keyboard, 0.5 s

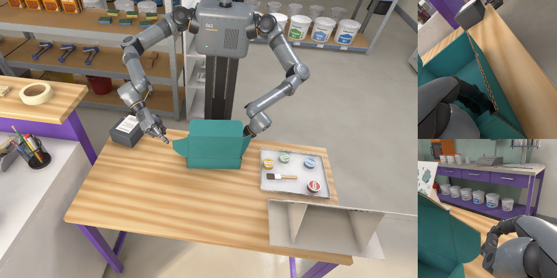R -165 775 749, 61 79 4, 14 -5 -99, 0, tips 35 77 95, 30 110 121, 6 41 65, -13 38 60. L 154 933 800, 2 100 -1, 100 -2 8, 82, tips 17 0 125, 28 -95 125, 6 -101 124, -17 -93 121. Base. Camera 1752, 3 73 68, 100 -3 0

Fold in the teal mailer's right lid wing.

R> d14 r8 s17 i3 e9 l4 L> z2 thumb 0 2 0 index 0 -2 0 middle 0 -1 0
